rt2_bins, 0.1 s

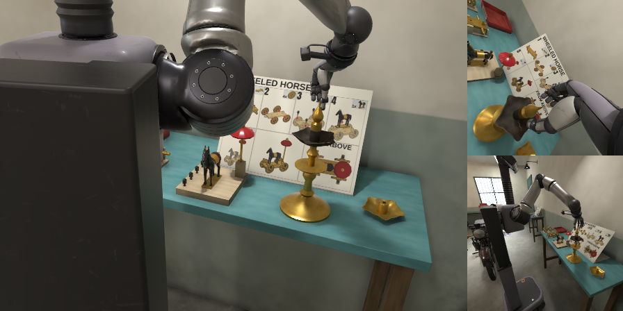R 428 -359 298, 0 0 -100, 99 14 0, 47, tips 13 10 105, 18 69 105, 3 70 105, -10 70 102. Base. Camera -431 -215 566, 90 5 -44, 7 -100 4

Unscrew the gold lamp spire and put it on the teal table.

0 128 128 117 128 128 124 105 128 128 128 128 128 128 128 128 128 128 128 128 128 128 128
